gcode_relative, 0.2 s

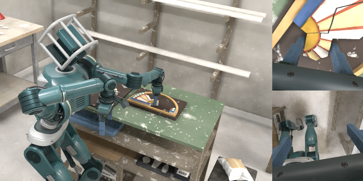R 321 -264 1137, 0 0 -100, 0 -100 0, 110. L 457 444 865, 0 0 -100, -26 97 0, 52. Base. Camera 609 -1355 1965, -13 86 -50, 98 20 8

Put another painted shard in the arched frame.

T2 G91 G1 X-0.2 Y0.0 Z5.6 A0.0 B0.0 C0.0 S59.7
